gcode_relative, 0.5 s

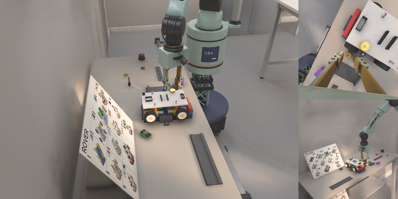R 745 -377 46, -1 0 -100, 40 -92 -1, 42. Base. Camera 1847 -574 798, -81 6 -58, 9 100 -3

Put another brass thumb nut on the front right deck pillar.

G91 G1 X0.0 Y0.1 Z-16.4 A-0.1 B-0.2 C0.0 S42.1
